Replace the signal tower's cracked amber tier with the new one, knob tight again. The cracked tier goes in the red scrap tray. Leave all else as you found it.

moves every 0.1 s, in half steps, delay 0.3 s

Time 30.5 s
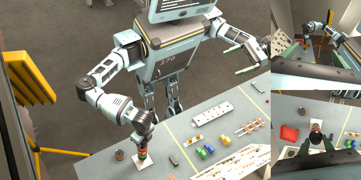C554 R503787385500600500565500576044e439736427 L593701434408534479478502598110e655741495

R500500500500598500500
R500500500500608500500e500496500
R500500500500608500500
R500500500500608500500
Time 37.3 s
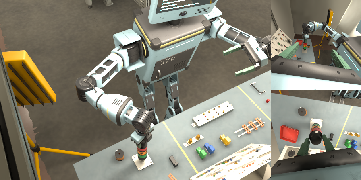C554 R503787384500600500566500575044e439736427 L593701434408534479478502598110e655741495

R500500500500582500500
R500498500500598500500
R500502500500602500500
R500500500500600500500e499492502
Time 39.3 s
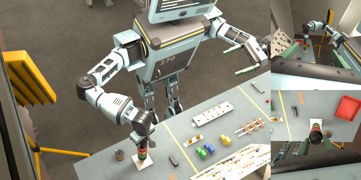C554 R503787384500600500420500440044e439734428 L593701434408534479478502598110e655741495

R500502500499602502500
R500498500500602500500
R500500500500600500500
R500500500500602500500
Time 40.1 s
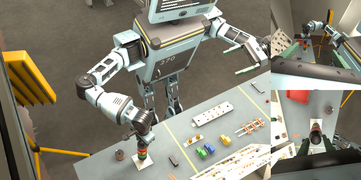C554 R503787384500600500438500579044e439733428 L593701434408534479478502598110e655741495

R500500500500500500460
R500500500500500500460
R500500500500500500460
hold
hold
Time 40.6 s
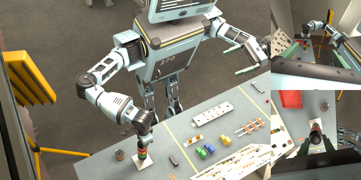C554 R503787384500600500453500588044e439732428 L593701434408534479478502598110e655741495

R500500500500500500460
hold
hold
R500500500500492500500
R500500500500456500500
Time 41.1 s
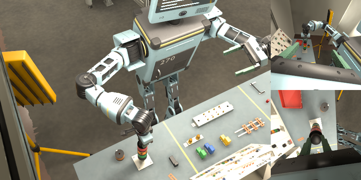C554 R503787384500600500453500588032e439732428 L593701434408534479478502598110e655741495

R500500500500418500500
R500500500500402500500
R500500500500398500500e498500501
R500500500500398500500
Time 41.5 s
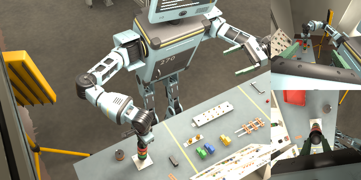C554 R503787384500600500434500575032e439732428 L593701434408534479478502598110e655741495

R500500500500398500500
R500500500500398500500
R500500500500398500500e500498500
R500498500500398500500
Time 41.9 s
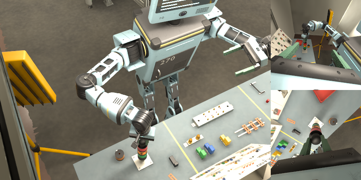C554 R503787384500600500400500507032e439733428 L593701434408534479478502598110e655741495

R500498500500398500500
R500498500500398500500
R500498500500398500500
R500498500500398500500e499496502
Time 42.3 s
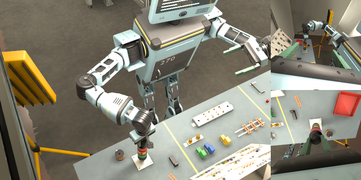C554 R503787384500600500424500435032e439733428 L593701434408534479478502598110e655741495

R500498500500398500500
R500498500500398500500
R500498500500398500500
R500496500500398500500
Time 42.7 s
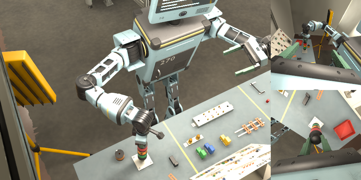C554 R503787384500600500492500400032e439734428 L593701434408534479478502598110e655741495

R500496500500398500500e500498500
R500496500500398500500
R500496500500398500500
R500496500500398500500
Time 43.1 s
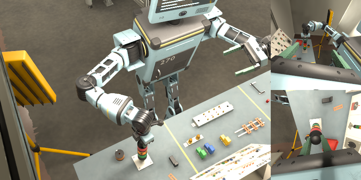C554 R503787385500600500564500424032e439735427 L593701434408534479478502598110e655741495

R500496500500398500500e500496500
R500496500500398500500
R500496500500398500500
R500500500500398500500
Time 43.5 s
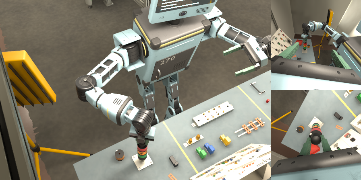C554 R503787385500600500600500491032e439736427 L593701434408534479478502598110e655741495

R500502500500406500500
R500500500502442501500e502496499
R500500500500480500500
hold
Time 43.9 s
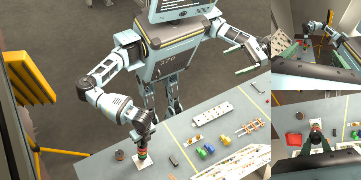C554 R503786384500600500578500563032e439736427 L593701434408534479478502598110e655741495

hold
R500490500
R499478504502506501500
R499470523500528500500
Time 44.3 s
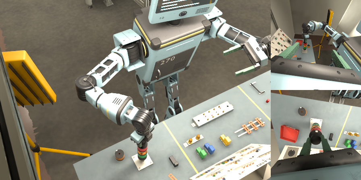C554 R503786384500600500566500575032e439735427 L593701434408534479478502598110e655741495

R501470544500554500500
R500494561500574500500
R501526571502584501500
R503556566502590501500e476514516
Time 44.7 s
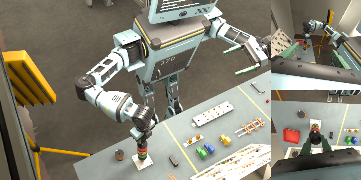C554 R503781388500600500576500564032e438735428 L593701434408534479478502598110e655741495

R503574553502594501500e479518513
R502584540500594500500e485522508
R502590534500594500500e495524503
R504590528501594498500e498522501
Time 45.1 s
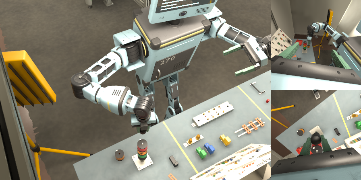C554 R503789402499600500600501505032e433736432 L593701434408534479478502598110e655741495

R503592526501594498500e501522498
R501594523500594500500
R502592521499594502500
R503584518498588499500
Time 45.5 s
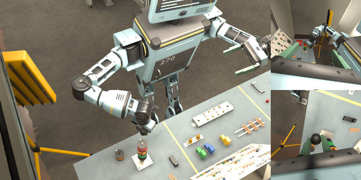C554 R504808409500600501578500438032e432741432 L593701434408534479478502598110e655740495

R503580518498582499500
R500570513500572500500
R502558509500558500500e513516491
R501540504498536499500
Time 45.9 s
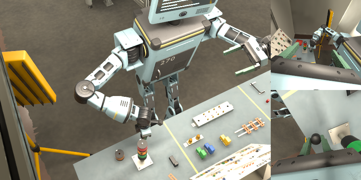C554 R505829414500600501521501402032e434747431 L593701434408534479478502598110e655741495

R499524502
R499516502
R500514500
R500510500
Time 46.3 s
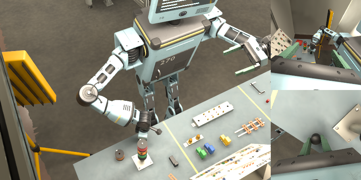C554 R505840416500600500485500401032e436752429 L593701434408534479478502598110e655741495

hold
hold
R498506499500500500516
hold
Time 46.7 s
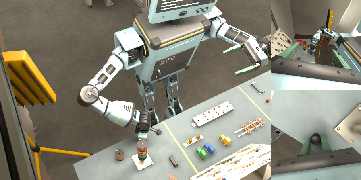C554 R505842416500600500485500401032e437753428 L593701434408534479478502598110e655741495

hold
R501498498500500500500
R500488500
R500470500
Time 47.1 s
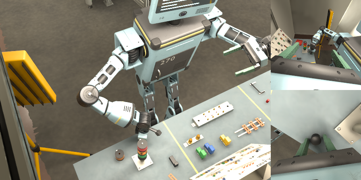C554 R505842416500600500485500401048e437753428 L593701434408534479478502598110e655741495

R500446494496514499504
R498420485487546496500
R493406475480568492505
R490404465478576489500
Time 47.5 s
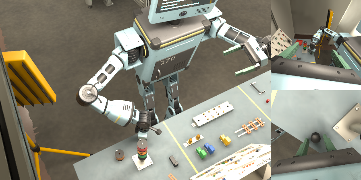C554 R505838415500600500483500401049e436752429 L593701434408534479478502598110e655741495

R489406459479576485505
R489408453480574483500
R492418450481570482503e485480514
R497430449483560480500e491482508
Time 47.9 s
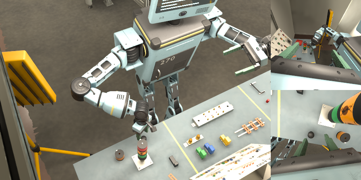C554 R503817409503599484437489423062e429747435 L593701434408534479478502598110e655741495

R499446449487552481503e495488503
R502466446489546482500
R505476443488536484500
R505496449
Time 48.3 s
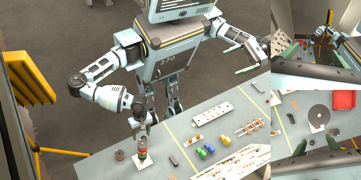C554 R502800398505595468407493464068e425743438 L593701434408534479478502598110e655741495

R505504456498504499500
R508506461
R507504471500500500460
R502502486500498500460
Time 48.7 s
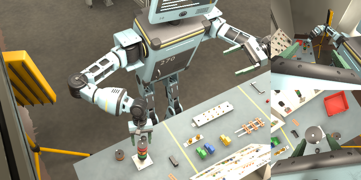C554 R502797387506592462401500485068e427743437 L593701434408534479478502598110e655741495

R499502498500500500460
R498500501500500500460
R499500502500500500490
R499500502500500500490
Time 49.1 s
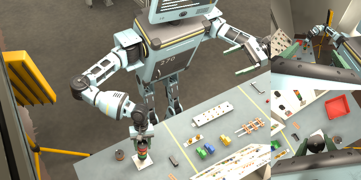C554 R503797381506592462401500485049e430743434 L593701434408534479478502598110e655741495

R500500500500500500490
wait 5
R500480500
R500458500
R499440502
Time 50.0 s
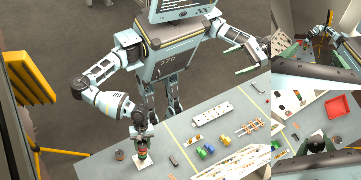C554 R503797382506592462401500485048e430743434 L593701434408534479478502598110e655741495

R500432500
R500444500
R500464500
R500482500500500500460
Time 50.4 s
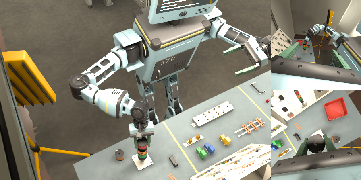C554 R503789382506592462401500485049e430741434 L593701434408534479478502598110e655741495

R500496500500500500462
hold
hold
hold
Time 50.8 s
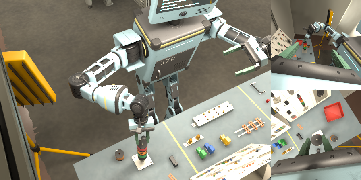C554 R503781382506592462401500485037e430739434 L593701434408534479478502598110e655741495

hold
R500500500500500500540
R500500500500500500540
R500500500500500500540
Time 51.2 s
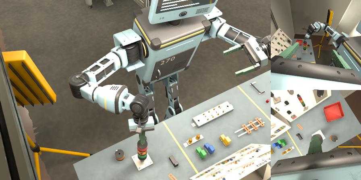C554 R503781382506592462401500485000e430739434 L593701434408534479478502598110e655741495

R500500500500500500540
R500500500500500500540
R500500500500500500533
hold
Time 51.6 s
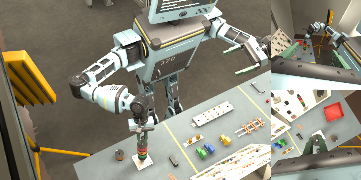C554 R503781382506592462401500485026e430739434 L593701434408534479478502598110e655741495

hold
hold
hold
R502522501e499496502
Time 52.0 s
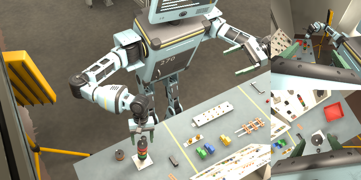C554 R503781382506592462401500485074e430739434 L593701434408534479478502598110e655741495

R502546501500500500497
R500558500500500500507
R498562499500500500506
R499550498
R500538500
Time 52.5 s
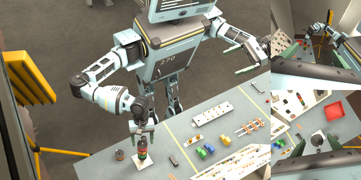C554 R504785382506592462401500485071e430739434 L593701434408534479479502598110e655740495

R500520500
R500506500
hold
R500500500500498500460
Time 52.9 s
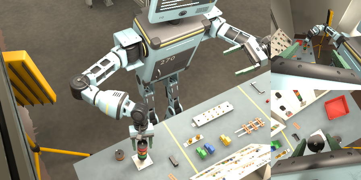C554 R503797382506592462401500485067e430742434 L593701434408534479478502598110e655741495

R500500500500500500460
R500500500500500500460
R500500500500500500460
R500500500500500500490
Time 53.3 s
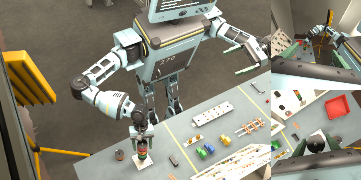C554 R503797382506592462401500484059e430742434 L593701434408534479478502598110e655741495

R500500500500500500490
R500500500500500500490
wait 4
R500480500
R500458500
R500440500
R500432500
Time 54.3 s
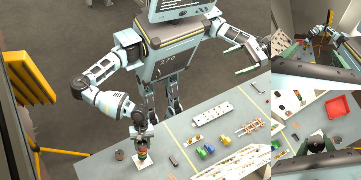C554 R503797382506592462401500485047e430743434 L593701434408534479478502598110e655741495

R500442500
R500464500
R500484500
hold
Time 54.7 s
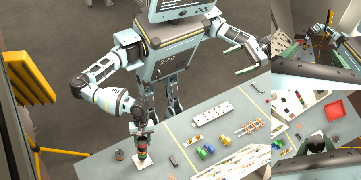C554 R503785382506592462401500485047e430740434 L593701434408534479478502598110e655741495

hold
hold
R526500518500496500500
R549506538500494500500e522490482
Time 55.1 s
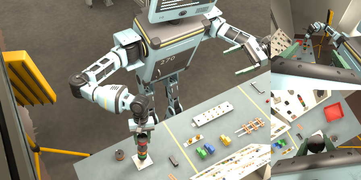C554 R503781382506592462401500485047e430739434 L593701434408534479478502598110e655741495

R563526548500492500500e532488476
R567548547500490500500
R558570536500490500500
R544594526500488500500
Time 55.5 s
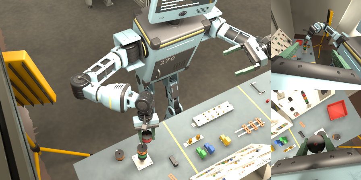C554 R510782387507592462402500482047e432738432 L593702434408534479478502598110e655741495

R531602516500488500500
R522604509501488498500
R518604503501490498500e518534489
R516606503500490500500e525534487
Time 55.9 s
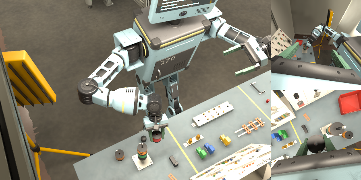C554 R522799394510592462404499473047e440740426 L593701434408534479478502598110e655741495

R516598503498490499500e524536489
R513590504498490499500e524536490
R510576503500492500500
R506562502500494500500
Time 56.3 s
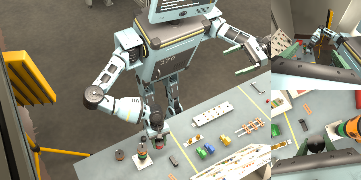C554 R526822395513592464406500466047e445748423 L593701434408534479478502598110e655741495

R502538501
R500524500
R500516500
R499514502
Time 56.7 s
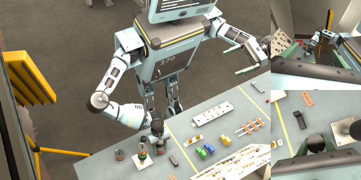C554 R528838396515592464408500461047e450756421 L593701434408534479478502598110e655741495

hold
R498504499
hold
hold
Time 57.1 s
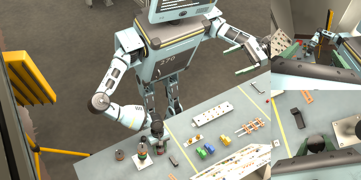C554 R529841396515592464408500461047e450758421 L593701434408534479478502598110e655741495

R498504499500500500523
hold
hold
R501500498
hold
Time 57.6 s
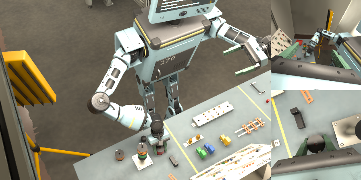C554 R528841396516592464408500461056e450758421 L593701434408534479478502598110e655741495

hold
R499492504
R497478510
R493462515
R492448520e481474507
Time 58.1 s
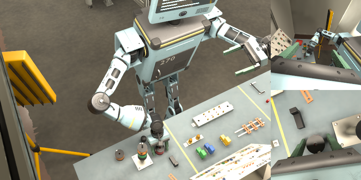C554 R528841396515592464408500461070e450758421 L593701434408534479478502598110e655741495

R479436521500504500500e469466512
R457426516502512501500
R436424510502518501503
R427424499500518500500
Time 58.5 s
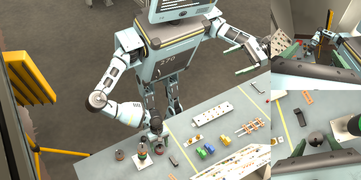C554 R527834399516592464408500461070e447755423 L593701434408534479478502598110e655741495

R426434488500518500495
R433444473500518500500
R450458460501514502500
R465472450499512502500
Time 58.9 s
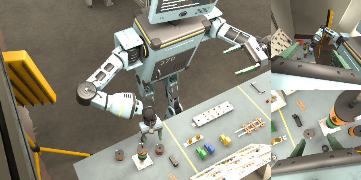C554 R515817401512592463404500471073e434748430 L593701434408534479478502598110e655741495

R483486447500510500500
R496500451
R505506456500500500497
R508506461e517492484
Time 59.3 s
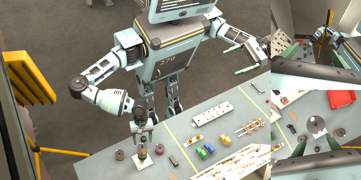C554 R503807393507592461402500482068e426746437 L593701434408534479478502598110e655741495

R506504473
R502500488
hold
hold
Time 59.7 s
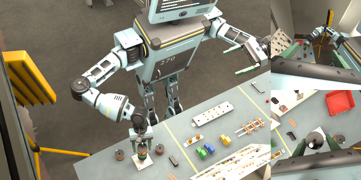C554 R503808383506592462401500484065e430745434 L593701434408534479478502598110e655741495

R500500500498500499460
R500500500500500500460
R500500500500500500460
hold
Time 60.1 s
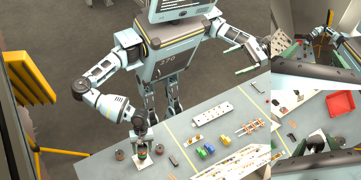C554 R503808382506592462401500484065e430745433 L593701434408534479478502598110e655741495

R500500500500500500460
R500502500500502500460
R500502500500500500490
R500500500500500500490
